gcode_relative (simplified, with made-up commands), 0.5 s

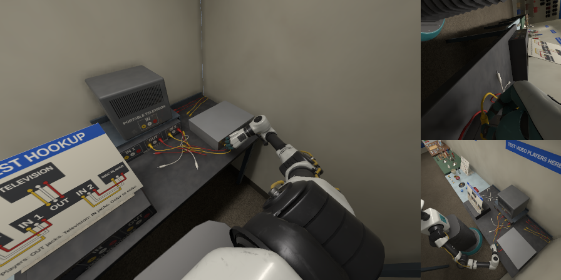R 424 -476 55, 63 14 -77, -21 98 0, 0, tips 15 37 124, 16 59 125, 6 44 68, -10 41 60, -22 40 54. Base. Head -38 45. Camera 66 -56 670, 54 -43 -73, -62 -79 1

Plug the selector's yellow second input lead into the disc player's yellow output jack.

G91 G1 X6.1 Y0.0 Z0.5
